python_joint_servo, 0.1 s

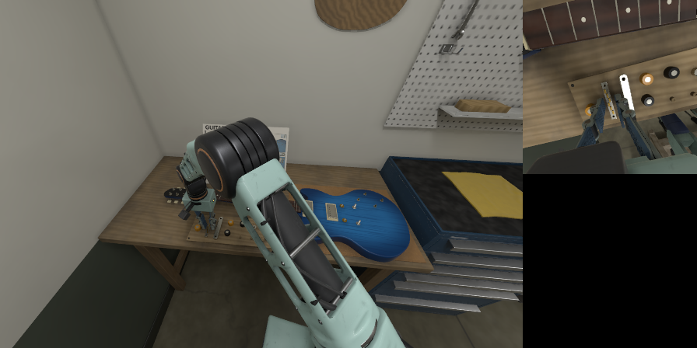R joints -56 49 -1 84 1 47 45, 350 471 36, -1 0 -100, 17 -99 0, 24. Torso joints 424. Base. Head 15 42. Camera 1 157 687, 72 19 -67, 26 -97 0
arm.servo_j([-0.981, 0.850, -0.014, 1.474, 0.020, 0.824, 0.788])
arm.gripper.move(0.024)
torso.move(0.424)
base.move(0.000, 0.000, 0.000)
head.move(0.262, 0.733)

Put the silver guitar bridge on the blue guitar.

arm.servo_j([-0.981, 0.858, -0.014, 1.475, 0.020, 0.813, 0.787])
